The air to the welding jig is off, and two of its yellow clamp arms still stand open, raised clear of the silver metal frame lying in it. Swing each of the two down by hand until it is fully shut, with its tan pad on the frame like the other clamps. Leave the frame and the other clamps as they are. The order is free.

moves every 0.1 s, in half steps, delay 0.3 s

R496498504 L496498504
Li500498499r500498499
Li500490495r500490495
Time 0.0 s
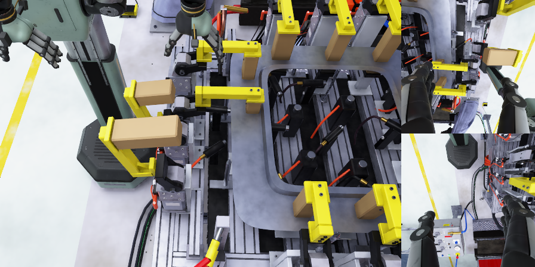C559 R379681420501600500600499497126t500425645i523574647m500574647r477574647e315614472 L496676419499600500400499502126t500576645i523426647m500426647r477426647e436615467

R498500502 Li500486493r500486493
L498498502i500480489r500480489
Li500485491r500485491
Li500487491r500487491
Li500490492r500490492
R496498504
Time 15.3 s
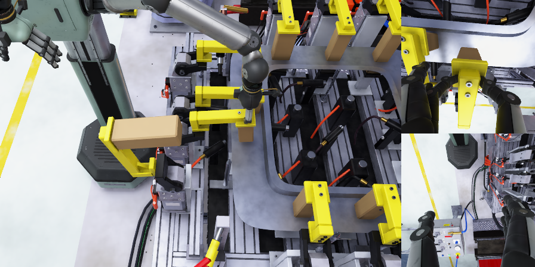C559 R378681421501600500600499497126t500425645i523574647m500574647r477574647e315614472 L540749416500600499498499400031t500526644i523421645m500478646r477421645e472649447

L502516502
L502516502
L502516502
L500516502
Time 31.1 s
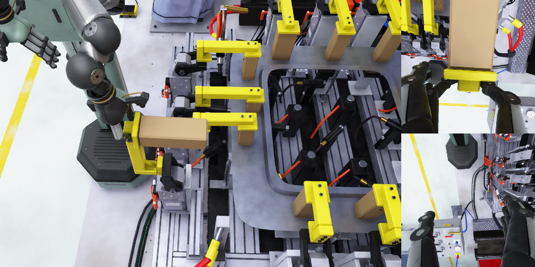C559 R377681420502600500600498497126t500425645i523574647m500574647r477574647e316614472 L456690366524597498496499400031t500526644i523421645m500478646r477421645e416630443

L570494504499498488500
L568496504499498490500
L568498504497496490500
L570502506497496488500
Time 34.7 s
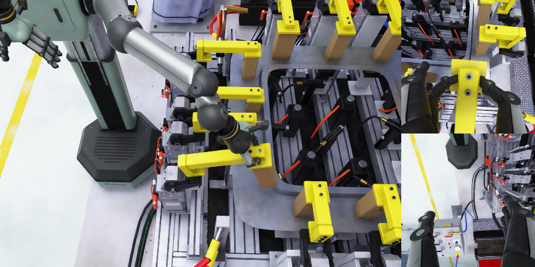C559 R378681421501600500600499497126t500425645i523574647m500574647r477574647e316614472 L542721363557582497497499400031t500526644i523421645m500477646r477421645e450665425

L516534503500500498500
L514532503
L510528501500500498500
L506522502
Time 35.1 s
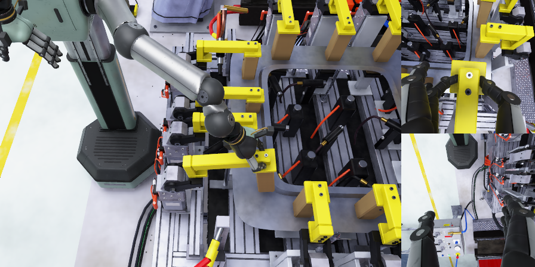C559 R378681420501600500600499497126t500425645i523574647m500574647r477574647e316614472 L547729363558581497497499400031t500526644i523421645m500477646r477421645e454671425

L502514502
hold
hold
L496500502
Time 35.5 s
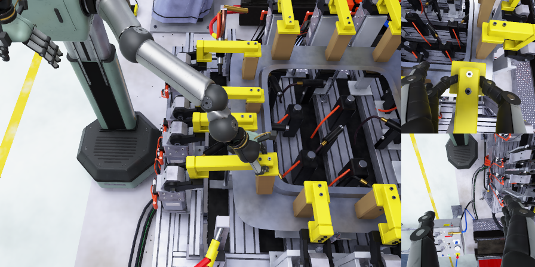C559 R379681421501600500600499497126t500425645i523574647m500574647r477574647e316614472 L549734363559581497497499400031t500526644i523421645m500477646r477421645e455673425

hold
L498504502
L500508502
L500510502500500498500
L500510502
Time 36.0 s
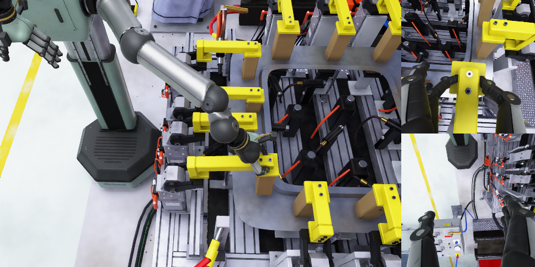C559 R379681420501600500600499497126t500425645i523574647m500574647r477574647e315614472 L550735363559581497497499400031t500526644i523421645m500477646r477421645e456674425

L500510504
L500510504
L500510504
L500510504500502498500
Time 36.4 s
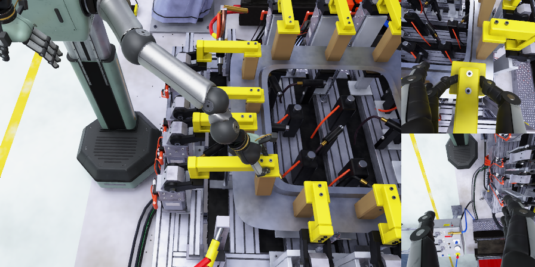C559 R379681421501600500600499497126t500425645i523574647m500574647r477574647e315614472 L550736363559581497497499400031t500526644i523421645m500477646r477421645e456675425

L500510504
L498510502500500498500
L500510502
L500510502
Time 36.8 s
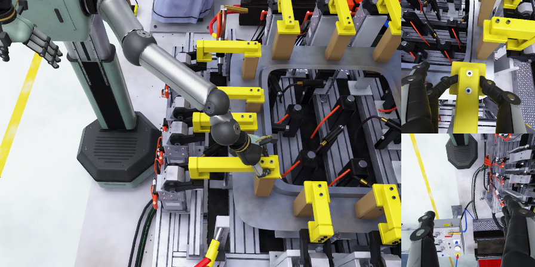C559 R379681420501600500600499497126t500425645i523574647m500574647r477574647e315614472 L551738363559580497497498400031t500526644i523421645m500477646r477421645e456676425

L500508502
L500512502
L500514502
L502518502
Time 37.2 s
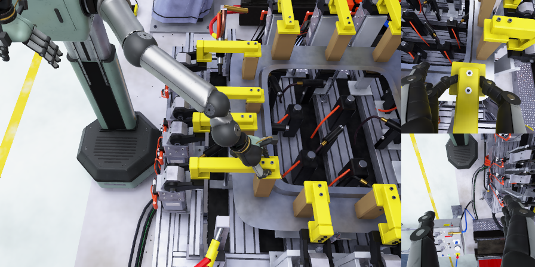C559 R378681421501600500600499497126t500425645i523574647m500574647r477574647e315614472 L552740363560580497497498400031t500526644i523421645m500477646r477421645e457678425

L502520502
L504524502
L504526502
L506528504
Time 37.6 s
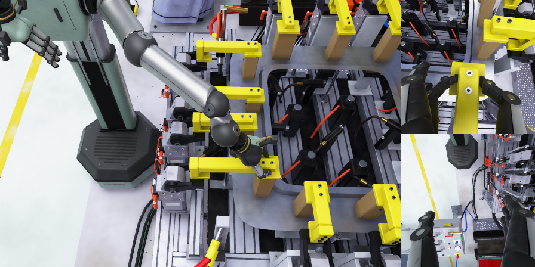C559 R378681421501600500600499497126t500425645i523574647m500574647r477574647e316614472 L552740363560580497497498400031t500526644i523421645m500477646r477421645e458678425

L506532504
L508536504
L508538502
L506504498500500500500
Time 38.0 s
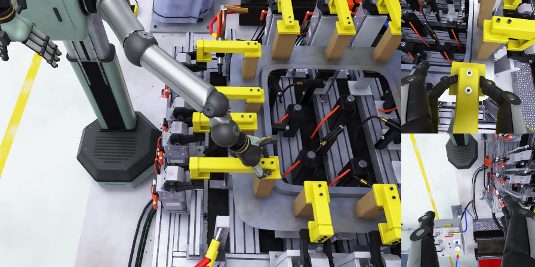C559 R378681421501600500600499497126t500425645i523574647m500574647r477574647e316614472 L552740363561579497497498400031t500526644i523421645m500477646r477421645e458679425

hold
hold
L504504502
hold
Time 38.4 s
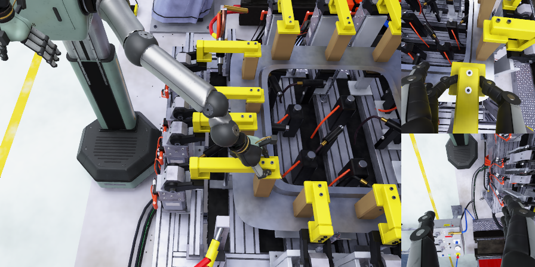C559 R378681421502600500600498497126t500425645i523574647m500574647r477574647e316614472 L552740363561579497497498400031t500525644i523421645m500477646r477421645e459679425

hold
hold
L504508502
L506514502
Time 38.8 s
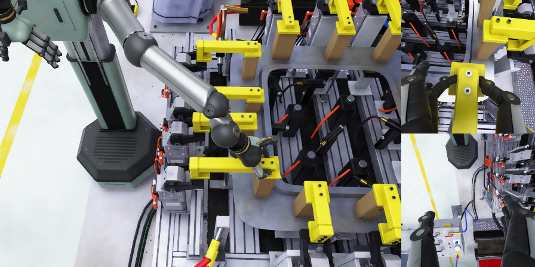C559 R378681421501600500600499497126t500425645i523574647m500574647r477574647e316614472 L552740362561579497497498400031t500524643i523421645m500476646r477421645e458678425

L508520502
L512524501
L514530499
L516536499
L516540501
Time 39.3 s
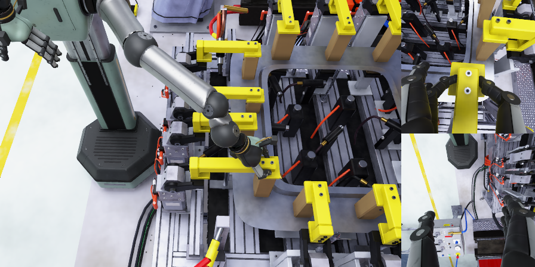C559 R378681421501600500600499497126t500425645i523574647m500574647r477574647e316614472 L552740362561579497497498400031t500524643i523421645m500476645r477421645e459679425

L518542501
L518546501
L520548501
hold
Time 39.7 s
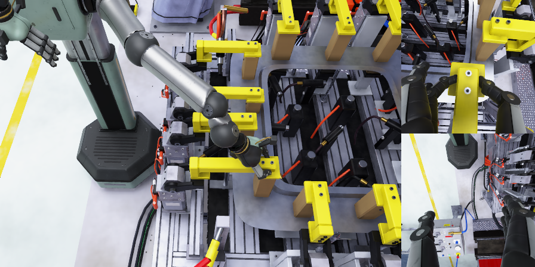C559 R377681421502600500600498497126t500425645i523574647m500574647r477574647e316614472 L552740362562578496497498400031t500524643i523421645m500476645r477421645e460680426

L520548501
L520550501
hold
hold
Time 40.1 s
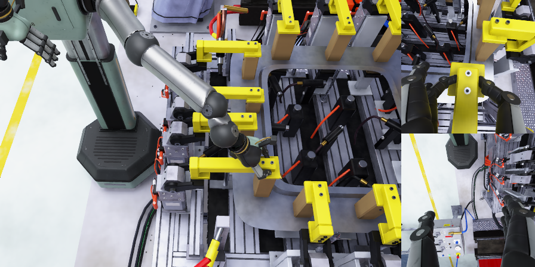C559 R377681422502600500600498497126t500425645i523574647m500574647r477574647e316614472 L552740362562578496497498400031t500524643i523421645m500475645r477421645e460681426

L520548501
L516540501
L514530501
L510522501
L508516502t500480493i500501500m500535486r500501500
L506512504t500495499i500501500m500509499r500501500
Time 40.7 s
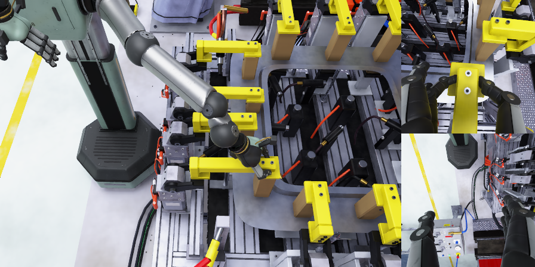C559 R377681421502600500600498497126t500425645i523574647m500574647r477574647e317614472 L552740362562579496497498400031t500524643i523421645m500475645r477421645e460680426

L506508504t500501500i500499500m500500501r500499500
L504506504i500499500r500499500
L504504504t500501500m500501500
L502502504t500501500m500501500
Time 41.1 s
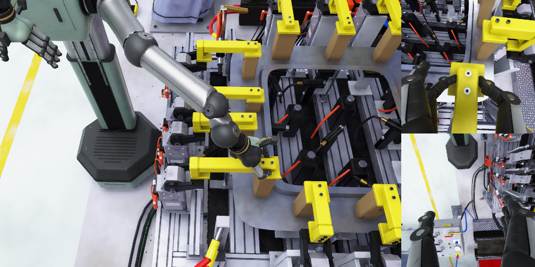C559 R378681421501600500600499497126t500425645i523574647m500574647r477574647e316614472 L552740362561579497497498400032t500524643i523422645m500474645r477422645e458679425

Lt500503500m500498500
L500500504t500504500
L498500504
Lt500503500
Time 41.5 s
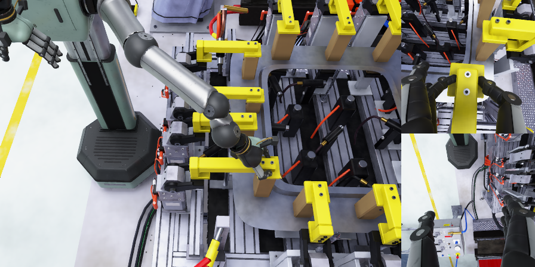C559 R379681420501600500600499497126t500425645i523574647m500574647r477574647e316614472 L553740362561579497497498400036t500526643i523421645m500472645r477421645e458678425

hold
Lt500501500
Lt500499500
Lm500499501
hold
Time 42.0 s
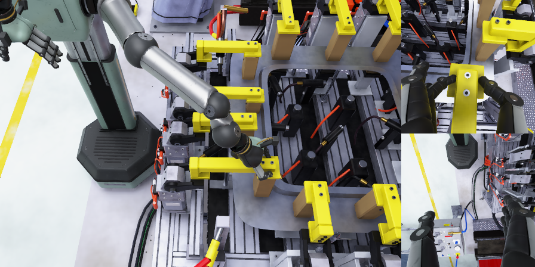C559 R379681420501600500600499497126t500425645i523574647m500574647r477574647e315614472 L553740362561579497497498400040t500530643i523421645m500471645r477421645e457678425

L494494504t500502500i500496498m500496501r500496498
L490482505500500502500t500506501i500487493m500492501r500487493
L488470505500500504500t500504501i500484490m500495501r500484490
L484462507t500507501i500484489m500495500r500484489
L481458511500500504500t500504501i500488491m500499500r500488491
L477454511500500504500t500507501i500492493m500496500r500492493
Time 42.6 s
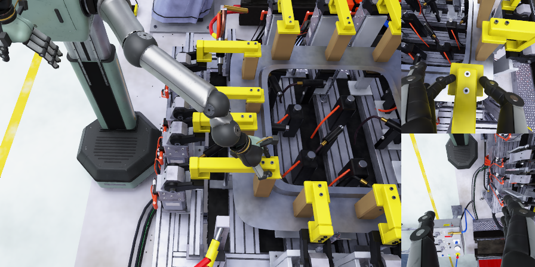C559 R379681420501600500600499497126t500425645i523574647m500574647r477574647e315614473 L552738362560580497497498400047t500531644i523414641m500467646r477414641e457677425

L475456513500500504500t500503500i500495496m500499500r500495496
L471458516500500504500t500506500m500495500
L467456520500500506500t500502500i500496497m500498500r500496497
L465454524500500506500t500505500i500498498m500495500r500498498
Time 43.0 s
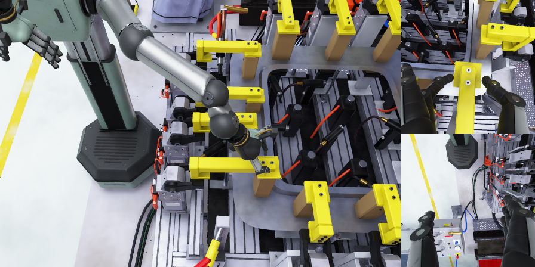C559 R379681420501600500600499497126t500425645i523574647m500574647r477574647e315614473 L548729363558582497497498400056t500537645i523399631m500464646r477399631e455671426

L463454526500500506500t500502500m500498500
L461456526502500504500t500505500i500499499m500495500r500499499
L461458526502500504500t500502500i500498498m500498500r500498498
L463460526500500506500t500505500i500497497m500495500r500497497
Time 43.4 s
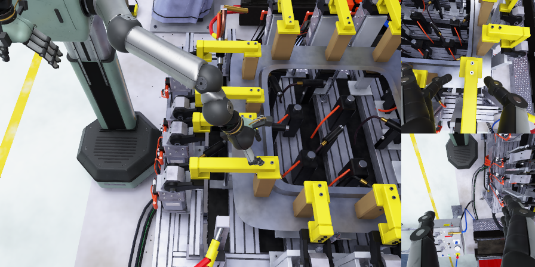C559 R379681420501600500600499497126t500425645i523574647m500574647r477574647e315614472 L542720367554584496497498400063t500541645i523399630m500460646r477399630e449663426

L463462524500500506500t500502500m500499500
L465464524502498506500t500505500m500496500
L465466524t500502500m500499500
L467468522500500504500t500505500m500495500
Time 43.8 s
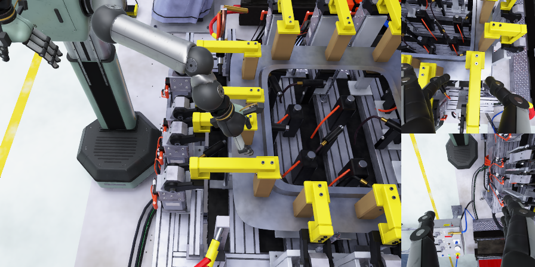C559 R378681420501600500600499497126t500425645i523574647m500574647r477574647e315614472 L534711371551586496497498400070t500544645i523399631m500456646r477399631e441655427

L467472522500500504500t500502500m500498500
L469476522500500504500t500505500m500495500
L475482521t500507500m500493500
L485490513t500510500m500490500
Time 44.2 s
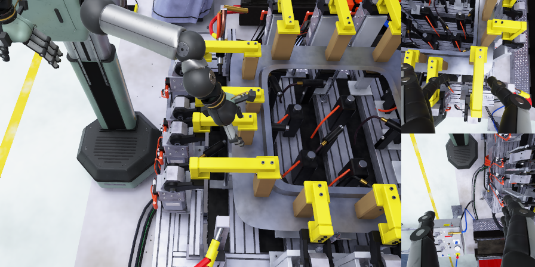C559 R379681420501600500600499497126t500425645i523574647m500574647r477574647e316614472 L527704375549587497497498400076t500548645i523399631m500453646r477399631e435650428

L494496506t500512500m500489500
Lt500513500m500489500
Lt500512500m500488500
Lt500514500m500488500
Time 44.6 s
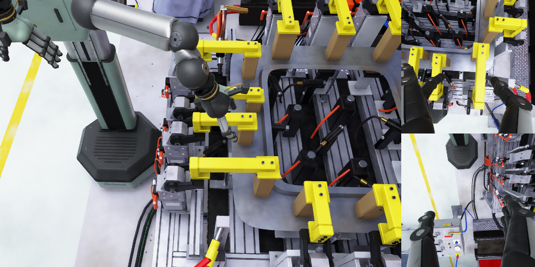C559 R378681421501600500600499497126t500425645i523574647m500574647r477574647e316614472 L523701378548588497497498400092t500555645i523399631m500445647r477399631e430647430

Lt500509501m500489500
hold
Lt500505500
Lt500503499
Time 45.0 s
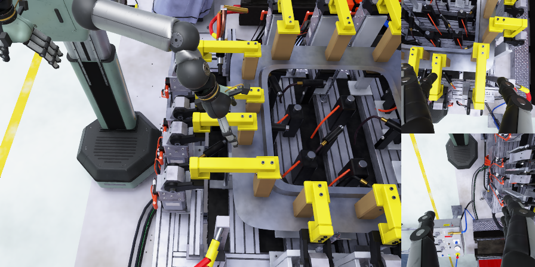C559 R379681420501600500600499497126t500425645i523574647m500574647r477574647e315614472 L523702378547588497497499400125t500571645i523399631m500429647r477399631e430647430

hold
hold
hold
hold
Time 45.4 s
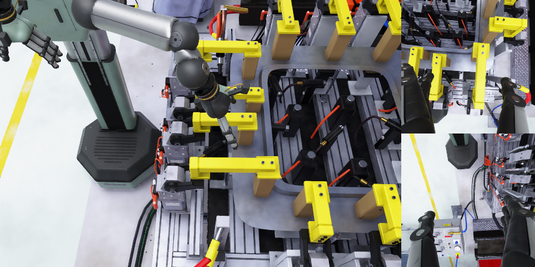C559 R379681420501600500600499497126t500425645i523574647m500574647r477574647e315614472 L523701378547588497497499400126t500575645i523399631m500426647r477399631e430647430

hold
hold
hold
hold
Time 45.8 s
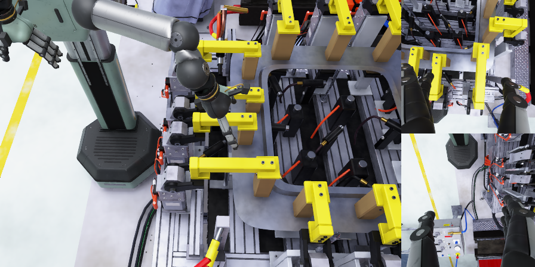C559 R379681420501600500600499497126t500425645i523574647m500574647r477574647e315614472 L523702378547588497497499400126t500575645i523399631m500426647r477399631e430647430

hold
hold
hold
hold
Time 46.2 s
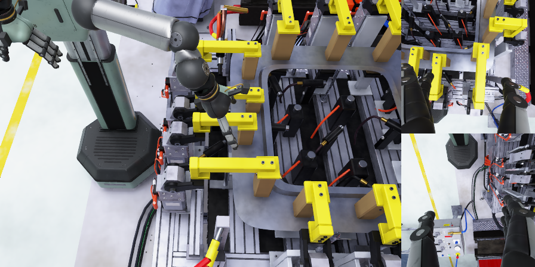C559 R379681420501600500600499497126t500425645i523574647m500574647r477574647e315614472 L523702378547588497497499400126t500575645i523399631m500426647r477399631e430647430

done
